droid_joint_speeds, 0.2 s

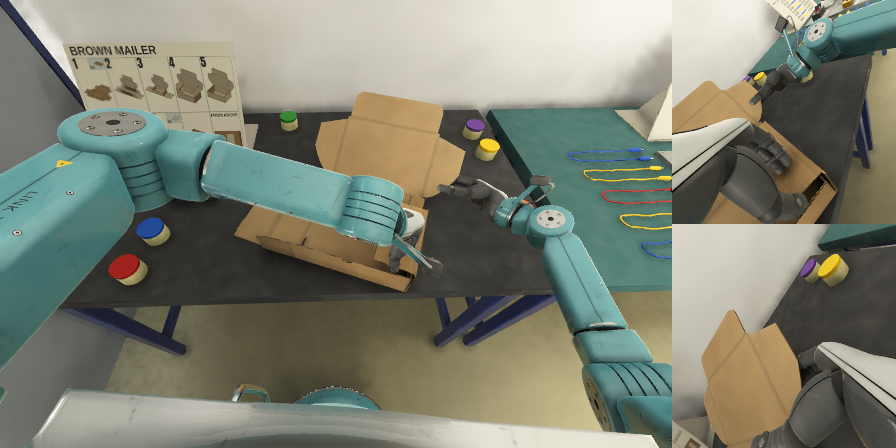R joints 25 26 -9 75 91 -44 44, 599 -213 911, 26 97 -1, 85 -23 -48, 73, tips 15 3 124, 21 92 125, 4 91 125. L joints 86 8 -99 108 46 -68 82, 389 -100 924, -14 -8 -99, -87 49 8, 36, tips 15 -21 124, 21 -72 125, 4 -73 125. Torso joints 322. Base. Head 4 54. Camera 135 5 1368, 58 4 -81, 7 -100 0

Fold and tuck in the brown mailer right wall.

[-0.48, 0.08, 0.14, 0.83, -0.11, 0.28, -0.01, 0.24, 0.000, 0.000, 0.000, 0.000, 0.000, 0.000, 0.000, 0.000, 0.000, 0.00, 0.00, 0.00, 0.01, 0.00, 0.00, 0.00, 0.59, 0.000, 0.000, 0.000, 0.000, 0.000, 0.000, 0.000, 0.000, 0.000, 0.000, 0.000, 0.000, 0.00, 0.00, 0.00]
